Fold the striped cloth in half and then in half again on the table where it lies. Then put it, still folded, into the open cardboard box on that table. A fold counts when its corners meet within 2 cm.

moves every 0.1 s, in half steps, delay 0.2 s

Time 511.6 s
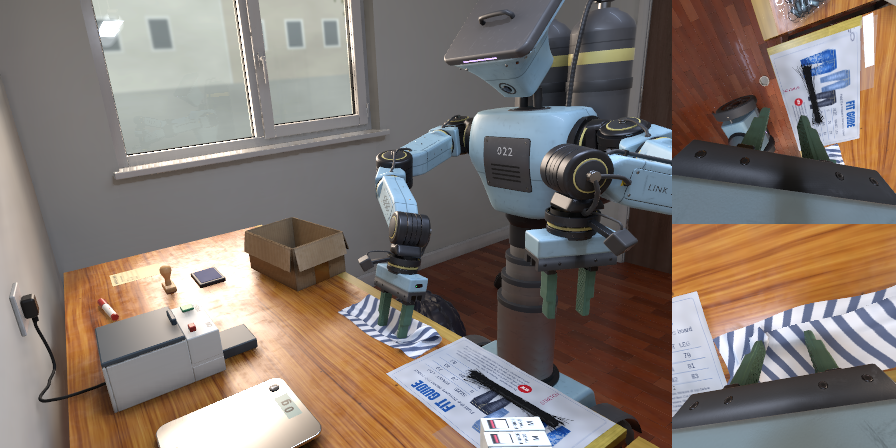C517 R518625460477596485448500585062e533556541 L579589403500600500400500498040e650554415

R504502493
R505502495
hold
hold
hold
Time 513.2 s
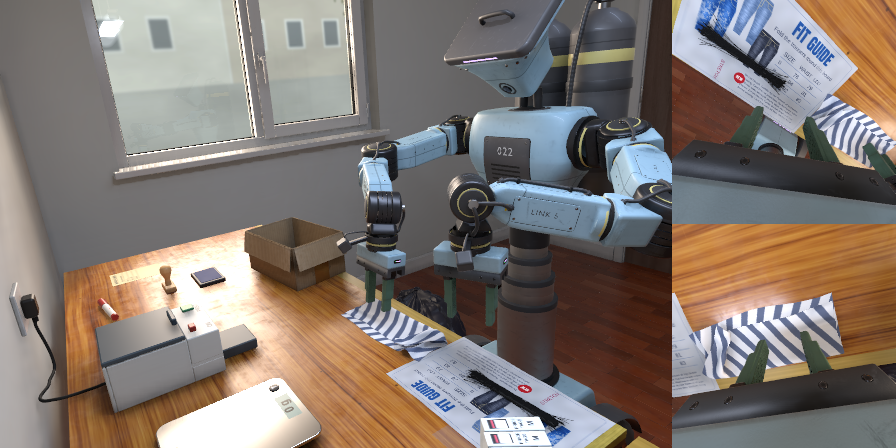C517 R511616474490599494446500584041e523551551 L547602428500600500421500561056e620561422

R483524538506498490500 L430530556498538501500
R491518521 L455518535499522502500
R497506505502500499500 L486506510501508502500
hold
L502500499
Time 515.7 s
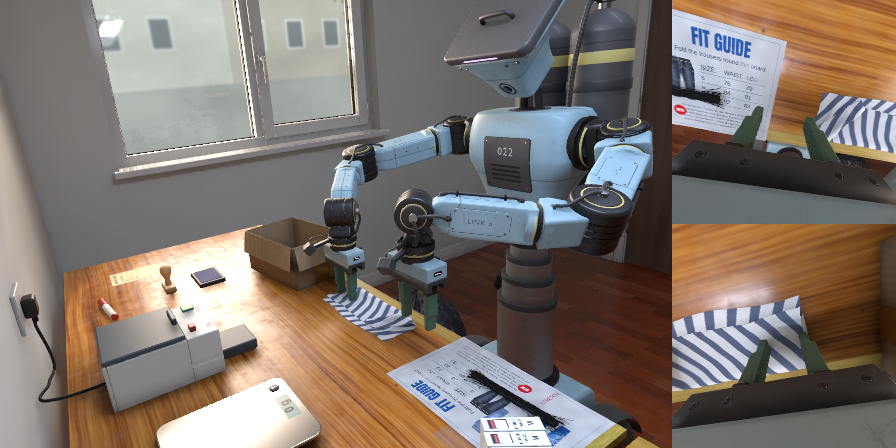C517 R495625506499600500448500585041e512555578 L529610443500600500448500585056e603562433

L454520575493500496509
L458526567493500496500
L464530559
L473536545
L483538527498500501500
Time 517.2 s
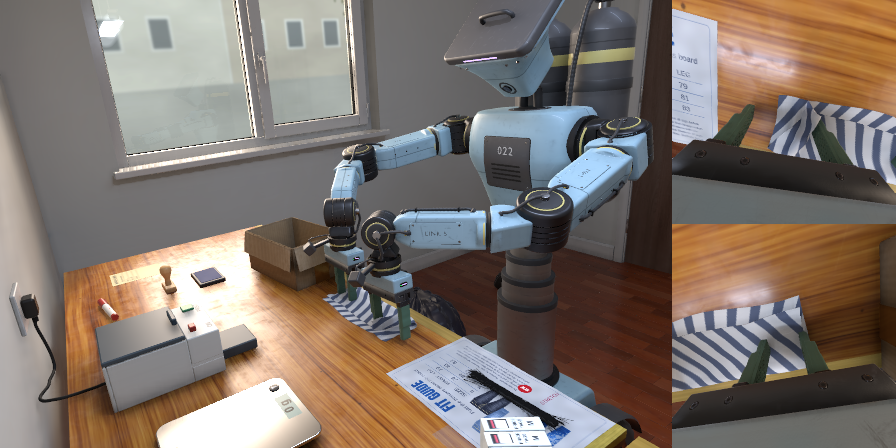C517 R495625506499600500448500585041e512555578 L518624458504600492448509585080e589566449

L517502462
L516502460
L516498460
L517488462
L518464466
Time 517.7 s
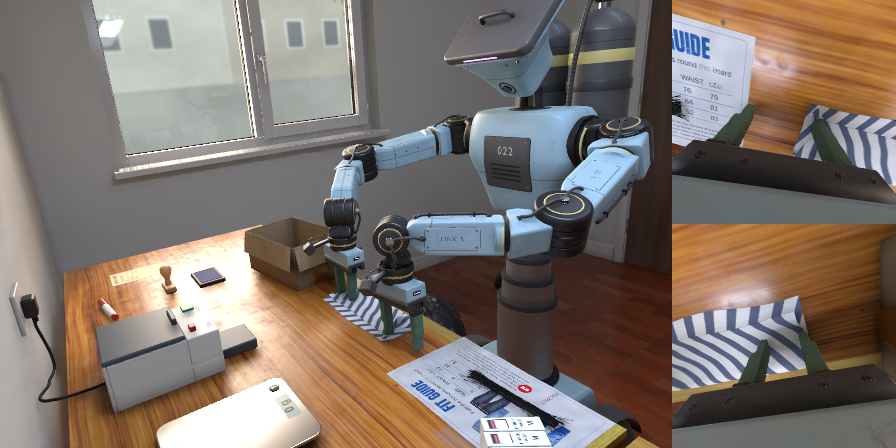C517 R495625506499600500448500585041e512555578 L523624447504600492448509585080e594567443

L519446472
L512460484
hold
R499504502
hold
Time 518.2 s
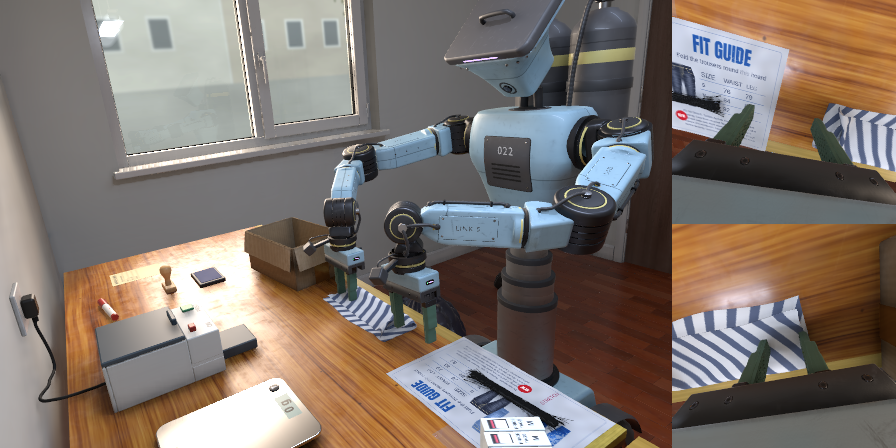C517 R495625506499600500448500585041e512555578 L527615441504600492448509585080e599563437

R501506502 L500500500
hold
L494504508502498501460
L485510521505492503460
L480514532507486502460e483500515
L478514535507486502460e484502517
L478514533505486505461
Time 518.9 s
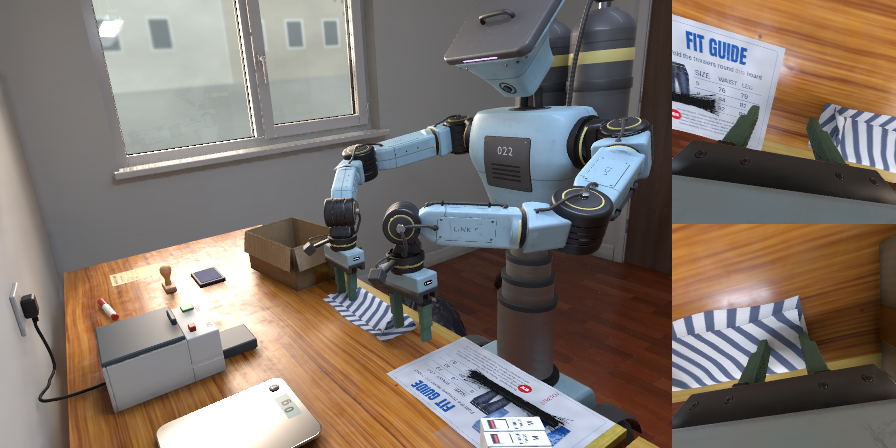C517 R495625506499600500448499585041e512555578 L526616443503600494445507583060e598564438

L478516533505486505500
L477514531505484503500
L478516533502484501500
L479516530501486502500
L480512526500490500500
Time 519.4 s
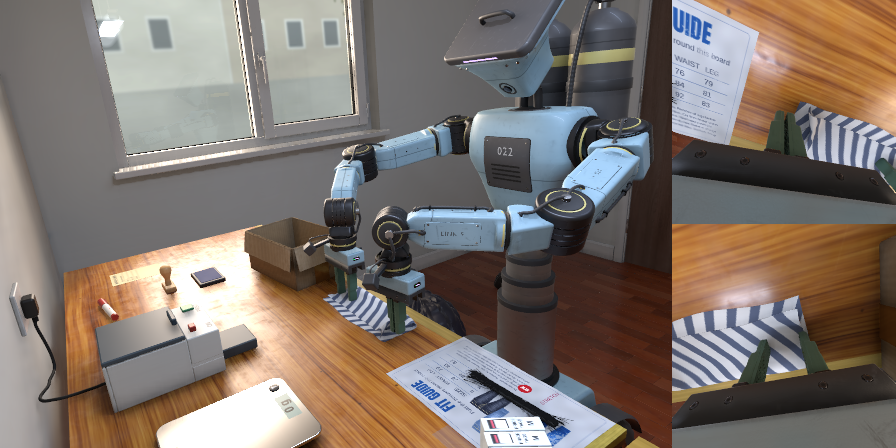C517 R495625506499600500448499585041e512555578 L520620452501600500434501575003e593566443

L481508522500494500500
L482508517
L485510512
L489510511
L494508508
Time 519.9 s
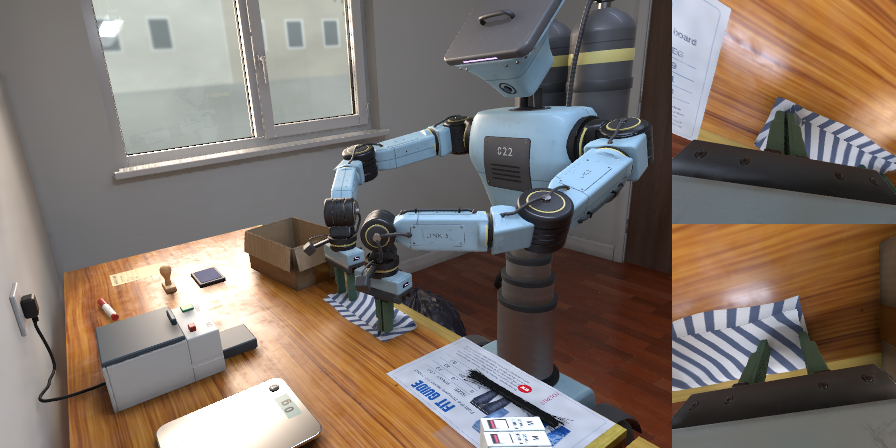C517 R495625506499600500448499585041e512555578 L514623459500600500428500569003e588567450

L497506503
hold
hold
hold
hold
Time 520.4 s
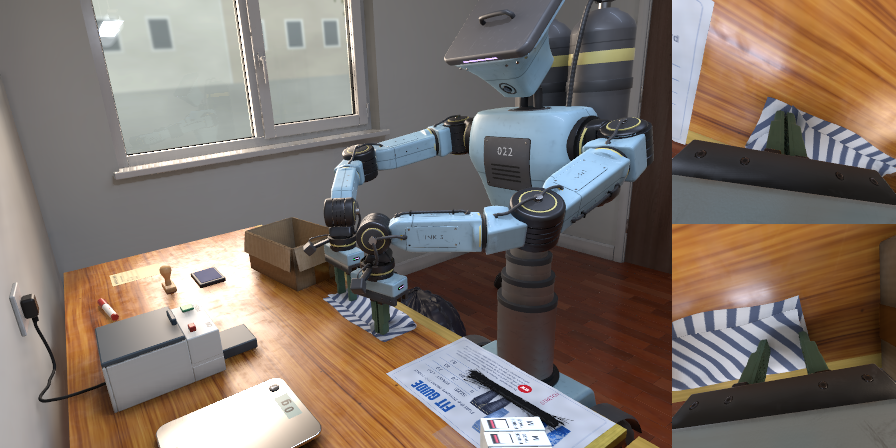C517 R495625506499600500448499585041e512555578 L513625460500600500428500569003e587567453

L500504500
L500506500
hold
L501504498
L505504495
L508502492
L511502489
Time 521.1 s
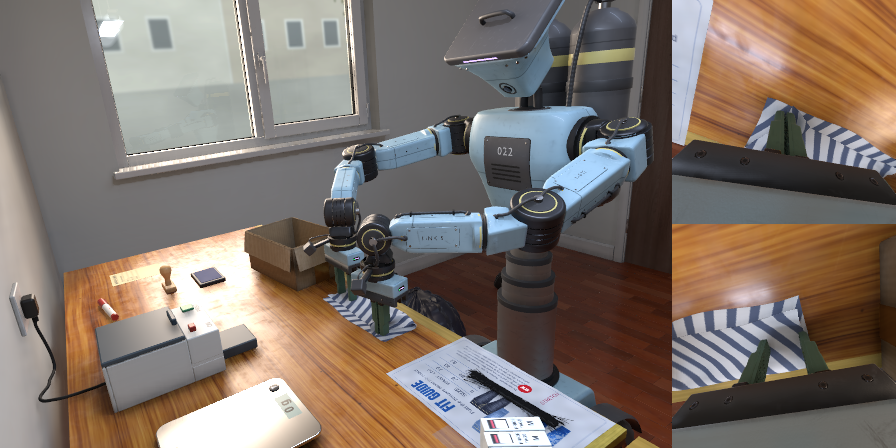C517 R495625506499600500448500585041e512555578 L513625460500600500428500569003e587568453

L513502488
L513502486
L513502488
L513502488
L511502489
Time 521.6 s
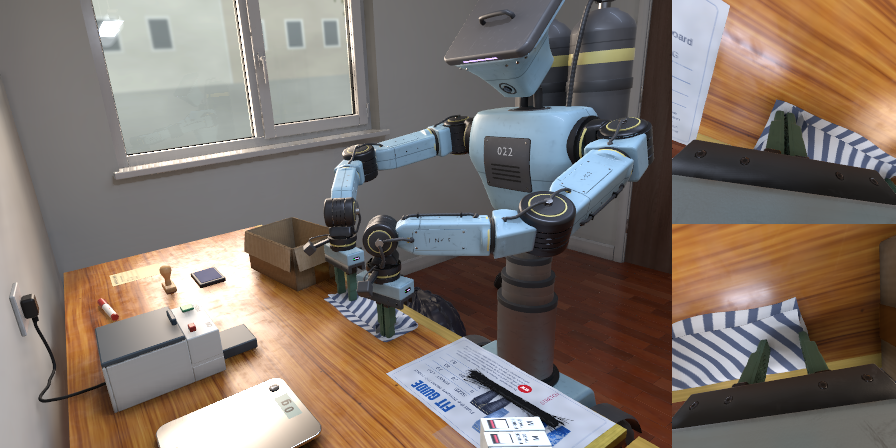C517 R495625506499600500448500585041e512555578 L516625457500600500428500569003e590568449

L510502489
L508502492
hold
hold
hold
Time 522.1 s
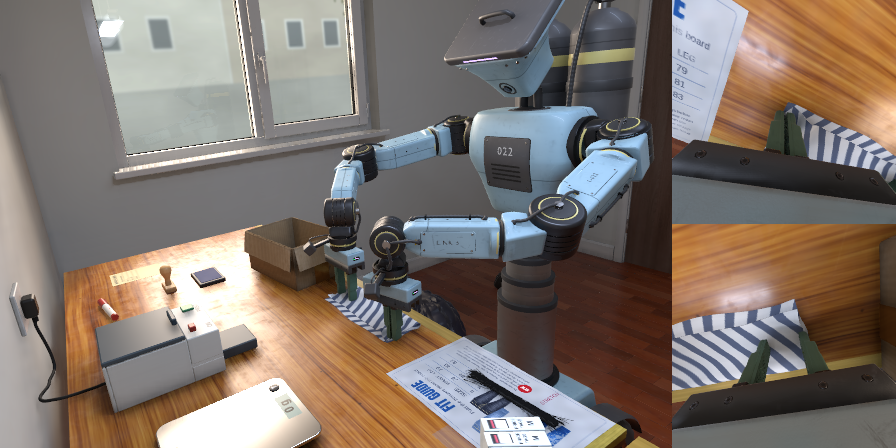C517 R495625506499600500448500585041e512555578 L519625455500600500428500569003e593569446

L503504495
L504500493
L511480487
L518460481500498500500
L529446469500496500500
L542446458500494500500
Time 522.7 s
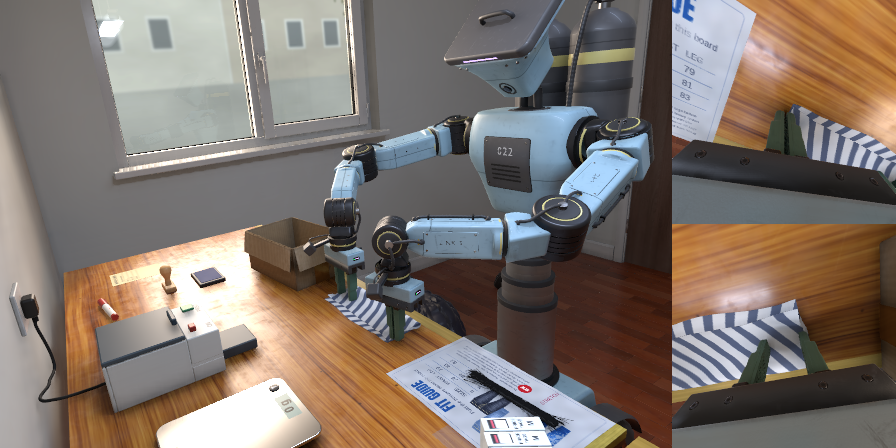C517 R495625506499600500448500585041e512555578 L520624453500600500428500569003e594569444

L553448449500492500500
L556450448500492500500
L560456445499494498500
L564464444499494498500e561482457
L568472445502494499500e565482458
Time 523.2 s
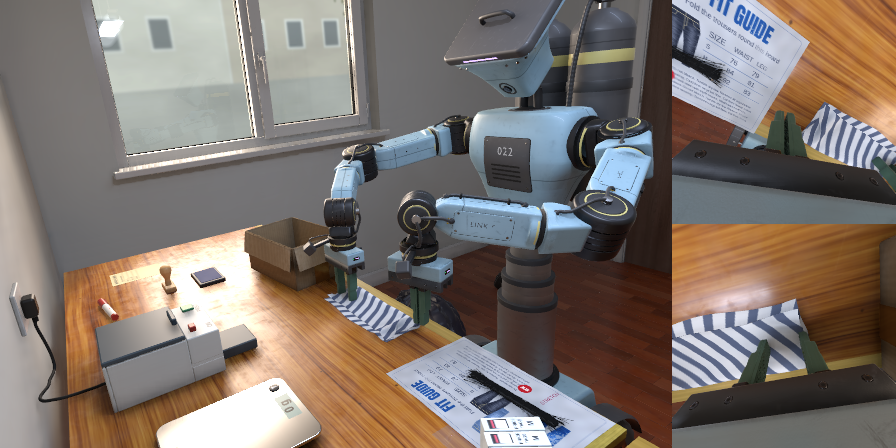C517 R495625506499600500448500585041e512555578 L532609441499600500424500565003e606565432

L572476444502494499500
L573478441499494498500
L572478444499494498500
L572476444500494500500
L572478444500494500500
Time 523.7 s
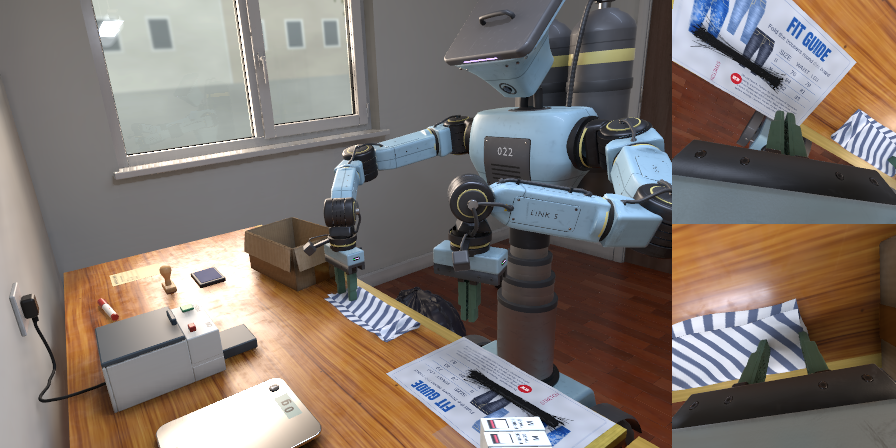C517 R495625506499600500448499585041e512555578 L551601425500600500420500560003e624561421

L571478442499494498500
L567480447501496498500
L541488466502496499500
L511496489500498500500
L498500501
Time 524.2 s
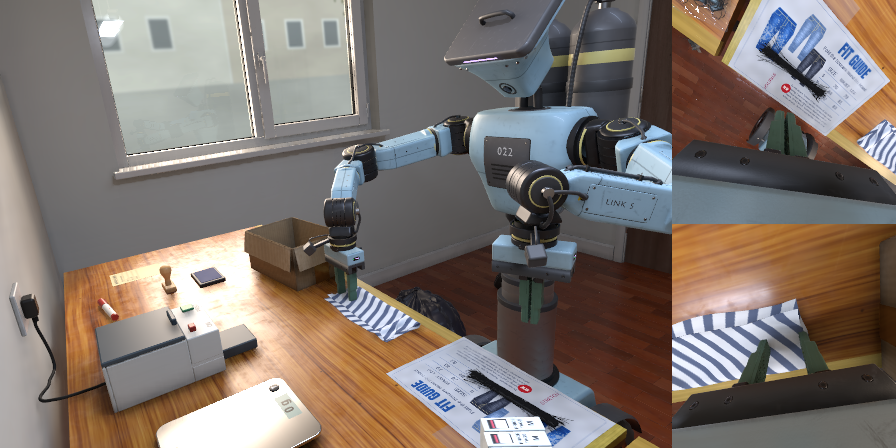C517 R495625506499600500448500585041e512555578 L571595410500600500417500556003e643557416

hold
hold
hold
R499508502502500499493
R500508500
R502508499502500499490 L499500498
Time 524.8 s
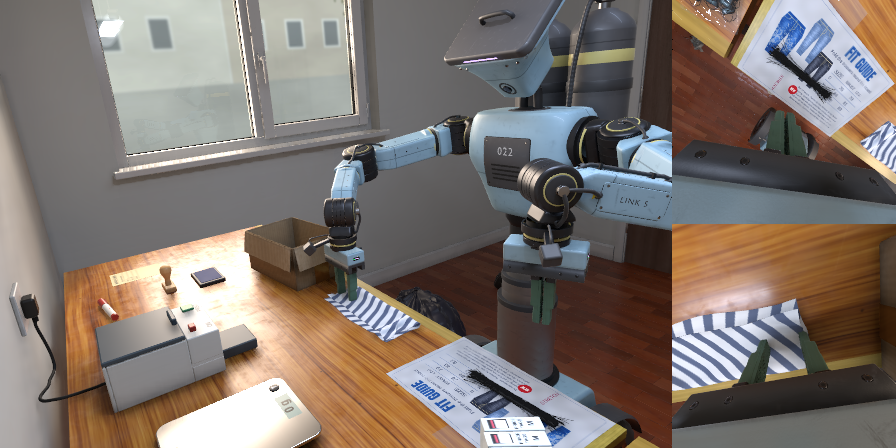C517 R495625506499600500448499585041e512555578 L572594409500600500417500555003e645557415

R503508497500500500493
R503508497500500500490
hold
R503510497500500500495
hold
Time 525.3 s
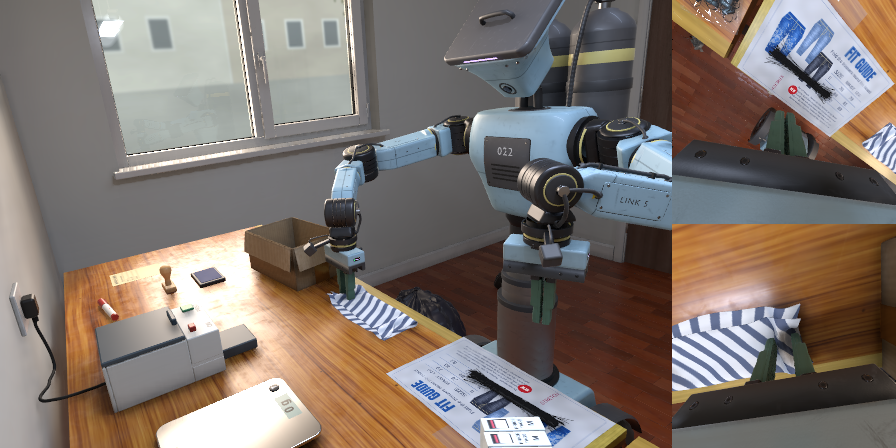C517 R495625506499600501448499585021e512555577 L572594409500600500417500555003e645557415

R505508497501500498494
R505508497
R503508497500500500495
R503508497500500500495
hold
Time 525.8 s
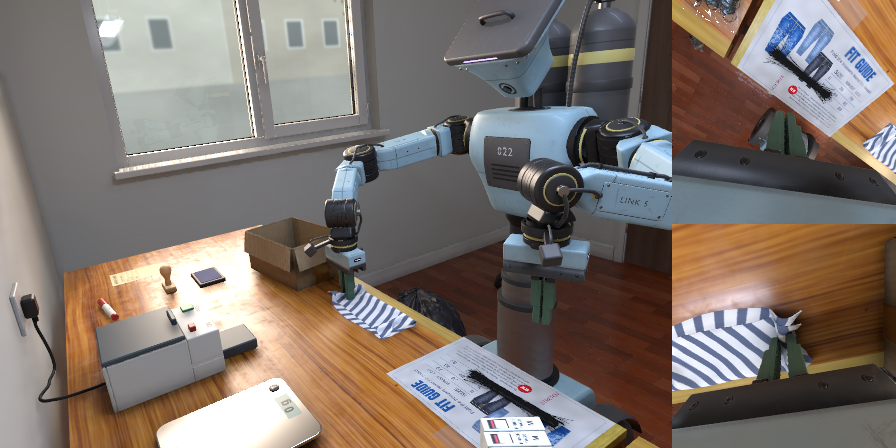C517 R496625505499600502448498585011e513555575 L572594409500600500417500555003e645557415

hold
hold
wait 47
R503488497
R507474494
R507460488
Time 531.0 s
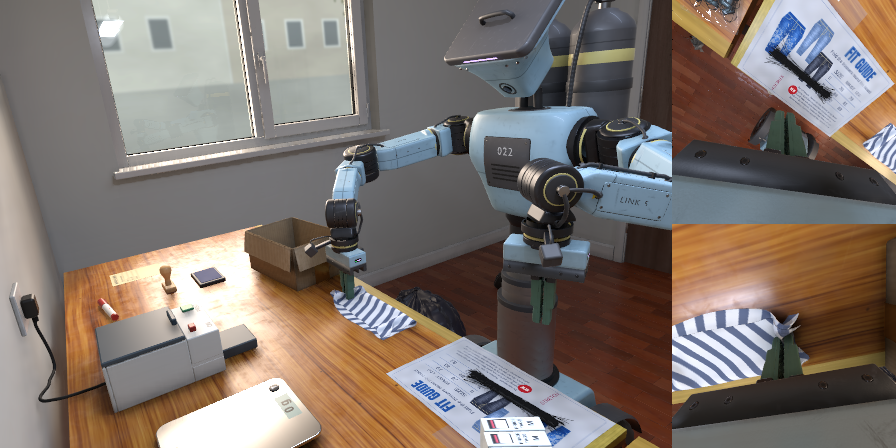C517 R496625505499600502448498585004e513555575 L572594409500600500417500555003e645557415

R510456485
R507468488
R503490495
hold
hold
